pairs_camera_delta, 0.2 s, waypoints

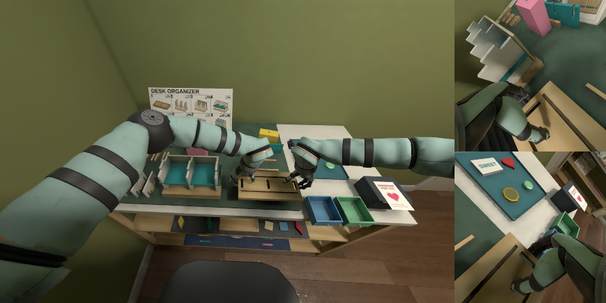R 260 126 598, -38 61 70, 92 29 25, 54, tips 13 5 105, 18 72 106, 3 72 105. L 69 121 607, 38 63 67, 92 -23 -31, 54, tips 13 -6 104, 18 -72 106, 4 -72 105. Base. Camera 1411, 0 -68 -74

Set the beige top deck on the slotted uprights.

R: position x=-4 y=-13 z=-13 rotation rx=+0.5 ry=-0.8 rz=+0.0 grip=-16 thumb thumb_x=+0 thumb_y=+0 thumb_z=+0 index index_x=+0 index_y=-10 index_z=-1 middle middle_x=+0 middle_y=-10 middle_z=-1 | L: position x=+3 y=-12 z=-14 rotation rx=+0.0 ry=+0.5 rz=-0.3 grip=-15 thumb thumb_x=+0 thumb_y=+0 thumb_z=+0 index index_x=+0 index_y=+11 index_z=+0 middle middle_x=+0 middle_y=+9 middle_z=-1 | base forward=+0 left=+0 turn_left=+0.0
